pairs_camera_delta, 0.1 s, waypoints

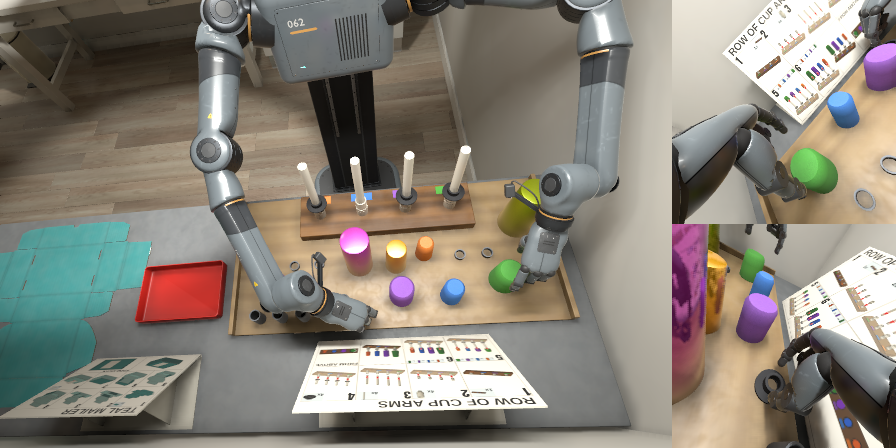R 56 221 891, 21 33 92, 89 32 -32, 24, tips 17 18 123, 26 74 125, 6 44 74, -13 40 66. L 412 99 798, 14 44 89, 26 -88 39, 53, tips 17 1 123, 28 -93 125, 6 -43 75, -13 -40 66. Base. Camera 948, -14 -43 -89

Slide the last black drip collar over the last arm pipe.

R: position x=+2 y=+7 z=+14 rotation rx=-0.1 ry=+0.0 rz=+0.1 grip=+1 thumb thumb_x=-1 thumb_y=-1 thumb_z=+0 index index_x=+0 index_y=+2 index_z=+0 middle middle_x=+0 middle_y=+0 middle_z=+0 ring ring_x=+0 ring_y=+0 ring_z=+0 | L: position x=+1 y=+1 z=+0 grip=-1 thumb thumb_x=+0 thumb_y=+0 thumb_z=+0 index index_x=+0 index_y=+0 index_z=+0 middle middle_x=+0 middle_y=+0 middle_z=-1 ring ring_x=+0 ring_y=-1 ring_z=-1 | base forward=+0 left=+0 turn_left=+0.0
